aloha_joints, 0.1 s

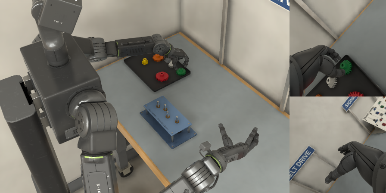R joints -24 34 40 128 82 -35 64, 442 -365 384, 63 78 1, 77 -63 -7, 81, tips 13 -10 103, 18 89 104, 3 89 105, -11 90 102, -24 88 86. L joints 38 30 -36 56 37 -40 10, 650 311 46, 7 1 -100, -100 4 -7, 31, tips 13 -17 105, 20 -61 106, 5 -61 105, -8 -34 56, -18 -33 50. Torso joints 891. Base. Camera -86 -937 1275, 28 66 -70, 88 -46 -8
[0.661, 0.522, -0.636, 0.973, 0.639, -0.693, 0.169, 0.39, 0.013, -0.017, 0.105, 0.020, -0.061, 0.106, 0.005, -0.061, 0.105, -0.008, -0.034, 0.056, -0.018, -0.033, 0.050, -0.419, 0.585, 0.692, 2.238, 1.427, -0.614, 1.116, 1.00, 0.013, -0.010, 0.103, 0.018, 0.089, 0.104, 0.003, 0.089, 0.105, -0.011, 0.090, 0.102, -0.024, 0.088, 0.086, 0.891, 0.000, 0.000, 0.000]

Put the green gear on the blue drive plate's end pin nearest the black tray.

[0.684, 0.487, -0.644, 0.873, 0.680, -0.663, 0.118, 0.39, 0.013, -0.017, 0.105, 0.020, -0.062, 0.106, 0.005, -0.061, 0.105, -0.008, -0.034, 0.055, -0.018, -0.033, 0.050, -0.421, 0.584, 0.693, 2.239, 1.430, -0.614, 1.114, 1.00, 0.013, -0.010, 0.103, 0.018, 0.089, 0.104, 0.003, 0.089, 0.105, -0.011, 0.090, 0.102, -0.024, 0.088, 0.086, 0.891, 0.000, 0.000, 0.000]
